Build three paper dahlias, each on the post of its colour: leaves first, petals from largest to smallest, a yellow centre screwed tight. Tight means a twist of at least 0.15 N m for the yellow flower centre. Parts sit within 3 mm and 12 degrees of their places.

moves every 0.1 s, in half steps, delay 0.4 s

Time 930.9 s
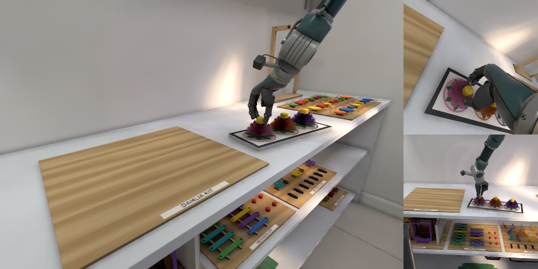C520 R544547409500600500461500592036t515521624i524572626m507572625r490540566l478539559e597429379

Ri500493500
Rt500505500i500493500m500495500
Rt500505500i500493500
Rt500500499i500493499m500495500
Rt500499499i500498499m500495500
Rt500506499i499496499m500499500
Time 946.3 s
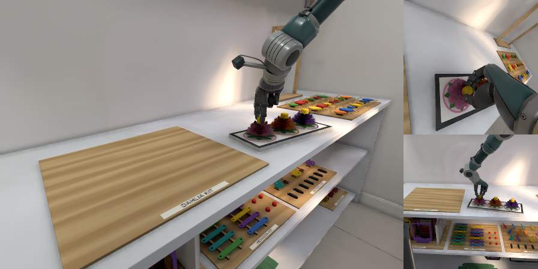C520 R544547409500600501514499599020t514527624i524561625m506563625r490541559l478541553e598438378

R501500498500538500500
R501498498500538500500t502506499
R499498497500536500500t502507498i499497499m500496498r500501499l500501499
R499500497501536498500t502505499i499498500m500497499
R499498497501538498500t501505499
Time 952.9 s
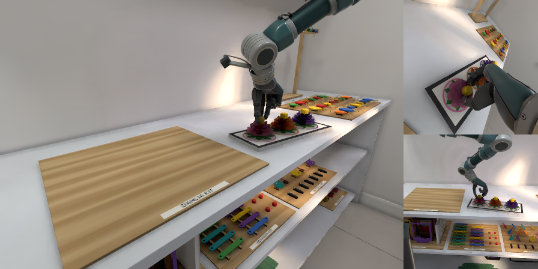C520 R544547409501600500550499587036t515521624i524572625m506572626r490540566l479539560e597448378

R500498496499462502500
R499498497502460501500
R499498497502460501500
R499498497500462500500
R501500498500462500500
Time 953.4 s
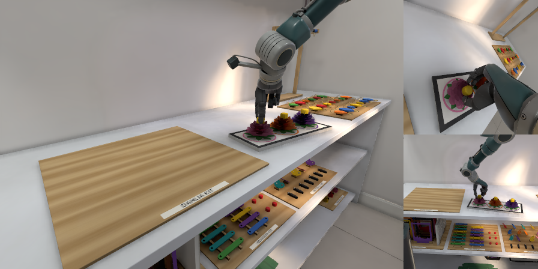C520 R544547409500600500516500599036t515521624i524572625m506572626r490540566l479539560e598438378

R501500498500460500500
R499500497500462500500
R499500497500472500500
R501500498499484502500
R501498498499492502500
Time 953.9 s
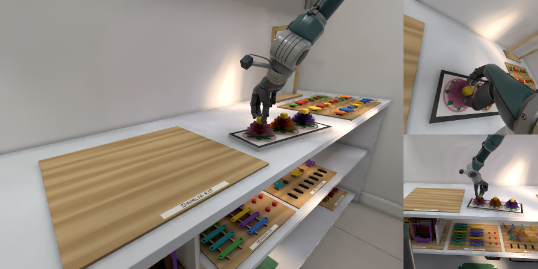C520 R544547408500600500479500598036t515521624i524572625m506572626r490540566l479539560e597431379

hold
hold
Rt500503500i500497500m500496499
Rt500505500i500495500m500494499
Rm500494500
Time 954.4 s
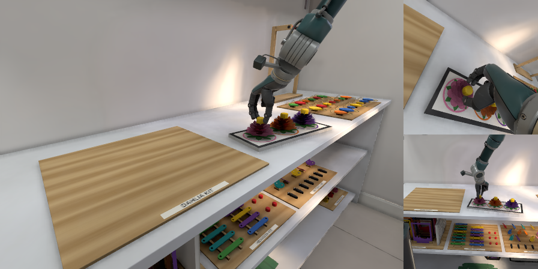C520 R544547408500600500461500592036t515521624i524572625m506572626r490540566l479539560e597428379

Rt500504500i500495500m500495500
Rt500504500i500495500m500495500
Ri500495500m500495500
Rt500499500i500495500m500498500
Ri500495500m500501500
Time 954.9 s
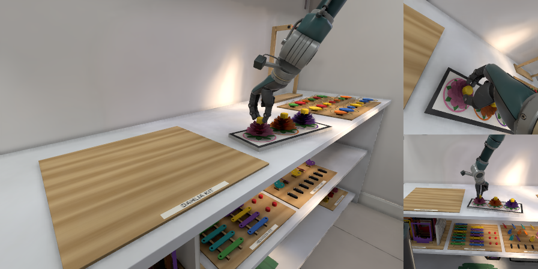C520 R544547408500600500461500592025t515526624i524566625m506566625r490540566l479539560e597428379

Rt500504499i500499499m500498499
R502500496t500509498i499497498m500495498r500500498l500500498
Rt500506499i499499499m500496499r500500497l500500497
Rt500505499i499497499
Rt500505499r500500497l501500497
Rr500500497
Rl500501498
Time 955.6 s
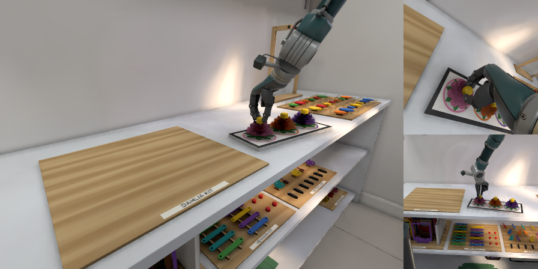C520 R544547408500600500461500592020t515528624i524562625m507563625r490540565l479539559e597428379

hold
Rr500501498l500501499
hold
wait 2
R501500498502506501500m500496498r499501499l500501499
R501500498500512500500
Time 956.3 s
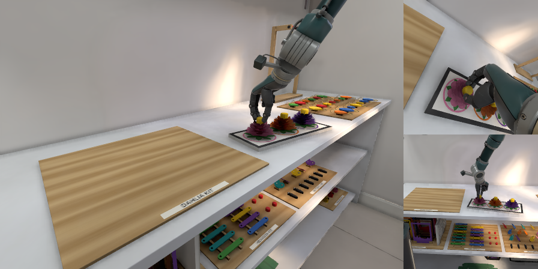C520 R544547408500600500461500592020t515528624i524562625m507563626r490541560l479540554e597428379

R501498498500522500500
R501498498500532500500t500506499m499496499
R501498498501536498500
R501500498501538498500r500501499
R501500498502538501500
R501498498502538501500
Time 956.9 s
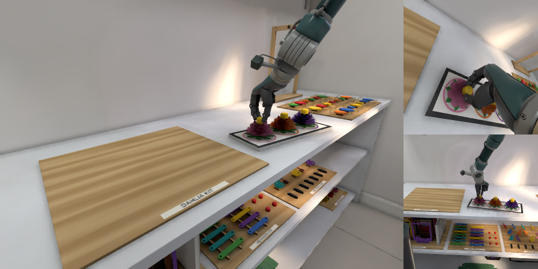C520 R544547408499600500472500596020t515528624i524562625m507563625r490541559l478541553e597431379

R501498498500536500500
R501500498500536500500
R501500498500536500500
R499498497501538498500
R499498497501538498500
